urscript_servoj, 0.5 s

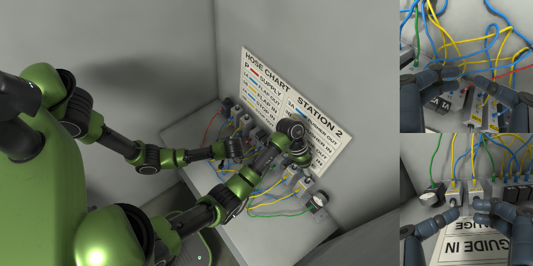R joints -10 37 71 -42 -106 -91, 685 -188 289, 9 0 -100, 0 100 0, 18, tips 0 -18 130, 12 16 131, -12 17 131. L joints -28 16 82 -29 -113 -35, 548 44 156, 32 -5 -95, -45 87 -20, 18, tips 0 18 130, 12 -17 131, -12 -17 130. Torso joints 802. Base. Camera 212 -380 1277, 22 48 -85, 83 -54 -10
servoj([-0.1769, 0.6380, 1.2424, -0.7361, -1.8505, -1.5853]) # right
rq_move(219) # right
set_thumb([0.000, -0.018, 0.130]) # right
set_index([0.012, 0.016, 0.131]) # right
set_middle([-0.012, 0.017, 0.131]) # right
servoj([-0.4913, 0.2712, 1.4372, -0.5014, -1.9787, -0.6194]) # left
rq_move(218) # left
set_thumb([0.000, 0.018, 0.130]) # left
set_index([0.012, -0.017, 0.131]) # left
set_middle([-0.012, -0.017, 0.130]) # left
set_torso([0.802])
set_base([0.000, 0.000, 0.0000])

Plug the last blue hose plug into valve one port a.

servoj([-0.1765, 0.6394, 1.2395, -0.7356, -1.8493, -1.5844]) # right
rq_move(220) # right
set_thumb([0.000, -0.019, 0.130]) # right
set_index([0.012, 0.017, 0.131]) # right
set_middle([-0.012, 0.016, 0.130]) # right
servoj([-0.5946, 0.1661, 1.4547, -0.2822, -1.9721, -0.1428]) # left
set_thumb([0.000, 0.018, 0.129]) # left
set_index([0.012, -0.017, 0.130]) # left
set_base([0.000, 0.000, -0.0001])
